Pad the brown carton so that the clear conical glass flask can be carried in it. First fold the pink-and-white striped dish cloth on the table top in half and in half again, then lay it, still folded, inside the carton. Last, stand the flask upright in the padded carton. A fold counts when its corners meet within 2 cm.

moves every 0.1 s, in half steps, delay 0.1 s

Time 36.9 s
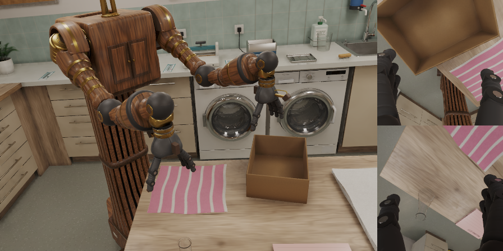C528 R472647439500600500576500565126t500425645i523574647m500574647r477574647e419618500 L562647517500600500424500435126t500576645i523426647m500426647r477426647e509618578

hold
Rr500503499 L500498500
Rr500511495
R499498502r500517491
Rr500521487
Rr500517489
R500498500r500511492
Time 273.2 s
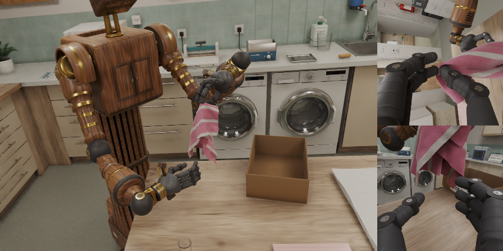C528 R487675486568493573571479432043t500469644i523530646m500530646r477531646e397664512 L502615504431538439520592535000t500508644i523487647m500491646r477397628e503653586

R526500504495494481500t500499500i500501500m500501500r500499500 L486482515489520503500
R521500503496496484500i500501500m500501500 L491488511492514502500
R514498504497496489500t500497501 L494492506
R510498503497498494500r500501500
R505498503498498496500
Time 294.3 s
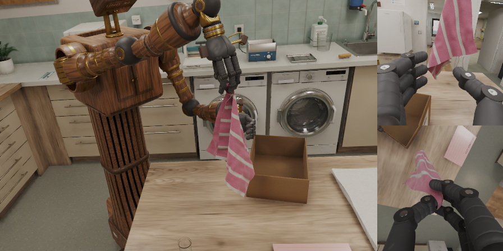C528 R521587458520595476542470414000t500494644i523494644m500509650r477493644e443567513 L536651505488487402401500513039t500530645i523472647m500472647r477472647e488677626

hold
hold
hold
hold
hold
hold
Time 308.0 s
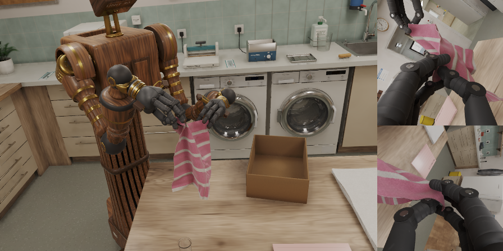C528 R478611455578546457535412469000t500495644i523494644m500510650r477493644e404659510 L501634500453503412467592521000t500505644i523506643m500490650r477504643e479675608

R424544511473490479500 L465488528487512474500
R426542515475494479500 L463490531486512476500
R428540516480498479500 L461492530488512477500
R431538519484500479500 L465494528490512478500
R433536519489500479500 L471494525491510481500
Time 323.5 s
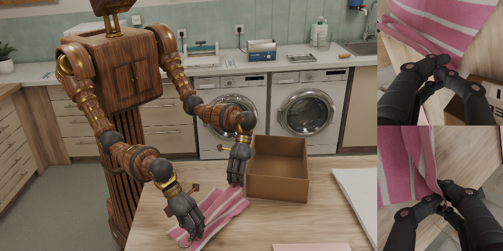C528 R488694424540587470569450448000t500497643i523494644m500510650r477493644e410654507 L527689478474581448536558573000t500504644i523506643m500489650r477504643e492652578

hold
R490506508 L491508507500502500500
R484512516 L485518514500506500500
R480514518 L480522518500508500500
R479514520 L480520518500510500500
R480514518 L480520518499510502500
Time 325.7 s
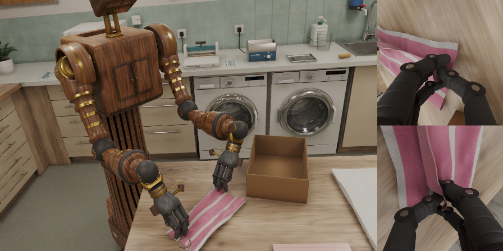C528 R475703436540587470569450448000t500497643i523494644m500510650r477493644e398668519 L514703490463581455551558563000t500504644i523506643m500489650r477504643e484662585

L491500507
hold
hold
hold
Li500497500m500497500r500497500
hold
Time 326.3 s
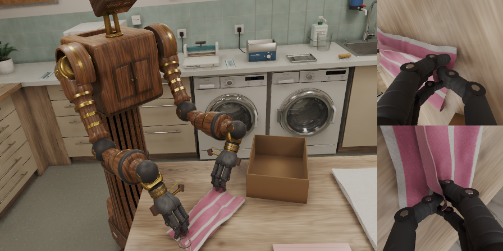C528 R475703436540587470569450448000t500497643i523494644m500510650r477493644e398668519 L512703491463581455551558563000t500503644i523505643m500488650r477503643e483663586

Li500497500m500497500r500497500
Li500497500m500497500r500497500
Li500497500m500497500r500497500
Li500497500m500497499r500497500
Li500497500m500497500r500497500
Li500497500m500497499r500496500
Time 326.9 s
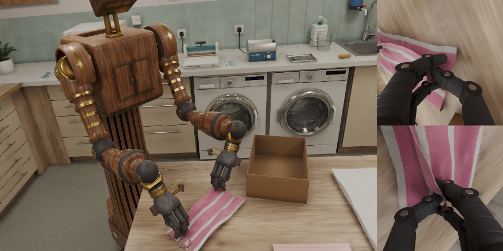C528 R475703436540587470569450448000t500497643i523494644m500510650r477493644e398668519 L513703491463581455551558563000t500495639i523500643m500479651r477498643e483663586

Li500497500m500497499r500496500
Li500496500m500497499r500495501
Li500496500m500497499r500495501
Li500495501m500497499r500494502
Li500495501m500497499r500494501
Ri500503500m500503500r500503500 Li500494502m500497499r500494501
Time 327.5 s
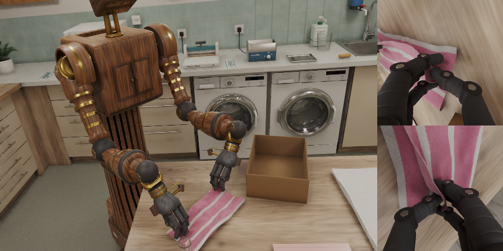C528 R475703436540587470569450448000t500497643i523494644m500510650r477493644e398668519 L513703491463581455551558563001t500494639i523494643m500475649r477491644e483663586

Li500494502m500497499r500495501
Ri500503500m500503499r500503500 Li500494501m500497499r500494501
Ri500503500m500503500r500503500 Li500495501m500497499r500494501
Ri500503500m500503499r500503500 Li500495501m500497499r500494501
Ri500503500m500503499r500503500 Li500495501m500497499r500494501
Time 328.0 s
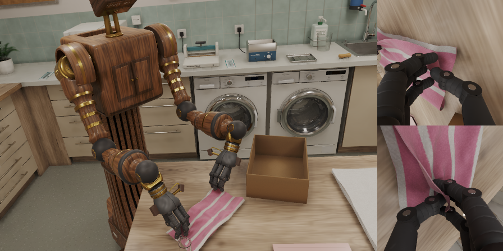C528 R475703436540587470569450448000t500503640i523497644m500517651r477496643e398668519 L513703491463581455551558563005t500494639i523487645m500472648r477483646e483663586

Ri500503500m500503499r500503500 Li500495501m500497499r500494501
Ri500503500m500503499r500503500 Li500495500r500495500
Ri500503500m500503499r500503500 Li500495500m500498500r500495500
Ri500503500m500503499r500503500 Li500495500r500495500
Ri500503500m500503499r500503500 Li500494500r500494500
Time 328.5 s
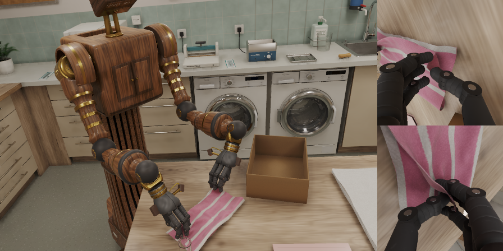C528 R475703436540587470569450448000t500506639i523501644m500522649r477501643e398668519 L513703491463581455551558563008t500494639i523479646m500468647r477475646e483663586

Ri500504500m500503499r500504500 Li500494501r500494500
Ri500504500m500503499r500504500 Li500494501r500495500
Rt500490504i500505501m500503499r500505501 Li500494500
Ri500505501m500503499r500505501 Li500495500
Rt500490504i500505501m500504499r500506501 Li500496500
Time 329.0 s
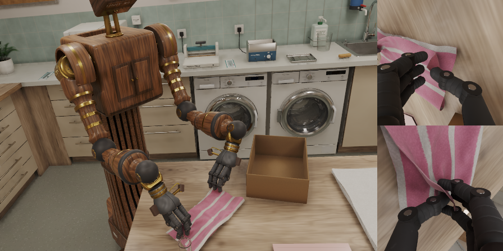C528 R475703436540587470569450448003t500505639i523506644m500526648r477506643e398668519 L513703491463581455551558563009t500494639i523472647m500467647r477468647e483663586

Rt500490503i500505501m500504499r500506501 Li500497500
Rt500491503i500505501m500505500r500506501
Ri500505501m500506500r500506501
Ri500505501m500506500r500506501
Ri500506501m500505500r500506501
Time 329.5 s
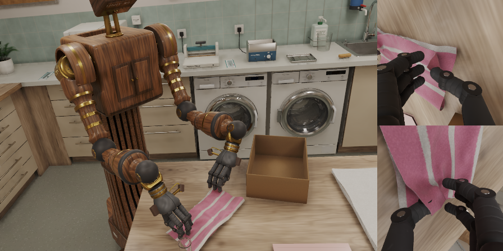C528 R475703436540587470569450448023t500491644i523513645m500532647r477514645e398668519 L513703491463581455551558563009t500494639i523467647m500467647r477468647e483663586

Ri500505501m500504500r500506501
Ri500505501r500506501
Ri500505500r500506501
Ri500505500r500506501
Ri500505500r500506500
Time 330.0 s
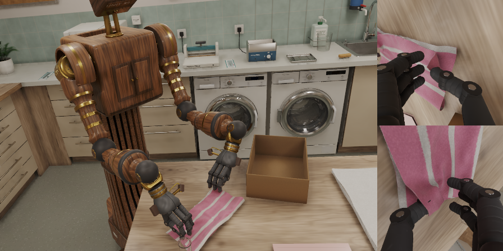C528 R475703436540587470569450448030t500489645i523520646m500537647r477523646e398668519 L513703491463581455551558563009t500494639i523467647m500467647r477468647e483663586

R495500504i500506501r500505500 L500500504
R486500512i500506500r500505500 L503500511
R480498518i500506500r500505500 L504498516
R479498520i500505500 L503498518
R479498520i500504500 L503500518
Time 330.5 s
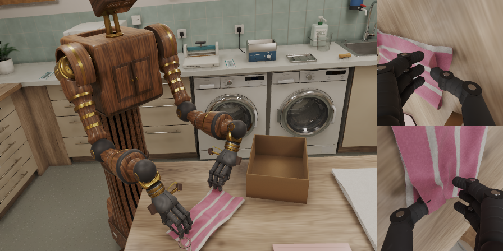C528 R472703438540587469569450448030t500489645i523528647m500537647r477530647e395670521 L513703493463581455551558563009t500494639i523467647m500467647r477468647e483664587

R478498517 L506500517
R478500517 L508496518
R480500518 L508490526
R479500520 L508476530
R479498520 L509454528
